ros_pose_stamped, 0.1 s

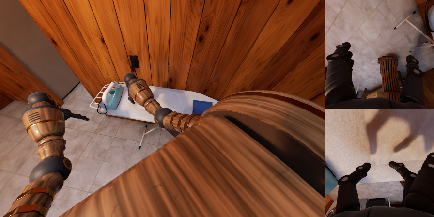R 679 -183 922, 0 0 -100, -73 -69 0, 44, tips 0 -31 145, 23 103 129, 0 30 146, -23 102 129. L 699 237 975, 0 0 -100, 0 -100 0, 126, tips 0 76 145, 23 -74 147, 0 -74 147, -23 -74 147. Camera 112 -41 1584, 50 -34 -80, -56 -83 0
right_pose: {position: {x: 0.6786, y: -0.1833, z: 0.9220}, orientation: {x: -0.918, y: 0.396, z: 0.000, w: 0.002}}
right_gripper: {position: 0.0435}
right_thumb: {thumb_x: 0.0000, thumb_y: -0.0313, thumb_z: 0.1447}
right_index: {index_x: 0.0230, index_y: 0.1028, index_z: 0.1291}
right_middle: {middle_x: 0.0000, middle_y: 0.0299, middle_z: 0.1465}
right_ring: {ring_x: -0.0230, ring_y: 0.1024, ring_z: 0.1288}
left_pose: {position: {x: 0.6993, y: 0.2370, z: 0.9748}, orientation: {x: -1.000, y: 0.000, z: 0.000, w: 0.000}}
left_gripper: {position: 0.1261}
left_thumb: {thumb_x: 0.0000, thumb_y: 0.0758, thumb_z: 0.1449}
left_index: {index_x: 0.0230, index_y: -0.0741, index_z: 0.1465}
left_middle: {middle_x: 0.0000, middle_y: -0.0741, middle_z: 0.1465}
left_ring: {ring_x: -0.0230, ring_y: -0.0741, ring_z: 0.1465}

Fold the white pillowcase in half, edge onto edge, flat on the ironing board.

right_pose: {position: {x: 0.6796, y: -0.1831, z: 0.9220}, orientation: {x: -0.918, y: 0.396, z: 0.000, w: 0.002}}
right_gripper: {position: 0.0439}
right_thumb: {thumb_x: 0.0000, thumb_y: -0.0314, thumb_z: 0.1446}
right_index: {index_x: 0.0230, index_y: 0.1029, index_z: 0.1291}
right_middle: {middle_x: 0.0000, middle_y: 0.0303, middle_z: 0.1466}
right_ring: {ring_x: -0.0230, ring_y: 0.1021, ring_z: 0.1295}
left_pose: {position: {x: 0.6993, y: 0.2369, z: 0.9750}, orientation: {x: -1.000, y: 0.000, z: 0.000, w: 0.000}}
